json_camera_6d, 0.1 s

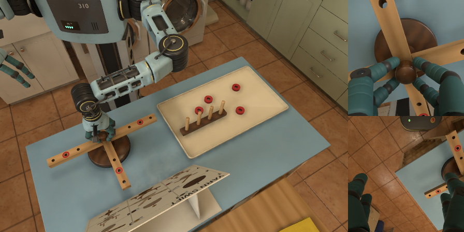R -531 -119 773, -1 55 84, 100 5 -3, 112, tips 19 -66 131, 19 66 131, -19 66 131, -19 -66 131. L -260 69 885, -1 55 83, -98 15 -11, 19, tips 18 17 131, 19 -17 131, -19 -18 131, -19 18 131. Base. Camera 1689, 1 -55 -83
{"right": {"position": [-0.531, -0.119, 0.773], "rotation": [0.061, -0.834, 0.549, 0.998, 0.054, -0.029], "gripper": 0.112, "thumb": [0.019, -0.066, 0.131], "index": [0.019, 0.066, 0.131], "middle": [-0.019, 0.066, 0.131], "ring": [-0.019, -0.066, 0.131]}, "left": {"position": [-0.260, 0.069, 0.885], "rotation": [0.188, 0.820, -0.540, -0.982, 0.154, -0.109], "gripper": 0.019, "thumb": [0.018, 0.017, 0.131], "index": [0.019, -0.017, 0.131], "middle": [-0.019, -0.018, 0.131], "ring": [-0.019, 0.018, 0.131]}, "base": [0.000, 0.000, 0.000]}

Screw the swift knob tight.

{"right": {"position": [-0.531, -0.119, 0.773], "rotation": [0.061, -0.835, 0.548, 0.998, 0.054, -0.029], "gripper": 0.112, "thumb": [0.019, -0.066, 0.131], "index": [0.019, 0.066, 0.131], "middle": [-0.019, 0.066, 0.131], "ring": [-0.019, -0.066, 0.131]}, "left": {"position": [-0.260, 0.069, 0.885], "rotation": [0.188, 0.821, -0.540, -0.982, 0.153, -0.109], "gripper": 0.010, "thumb": [0.018, 0.012, 0.131], "index": [0.019, -0.011, 0.131], "middle": [-0.019, -0.013, 0.131], "ring": [-0.019, 0.013, 0.131]}, "base": [0.000, 0.000, -0.001]}
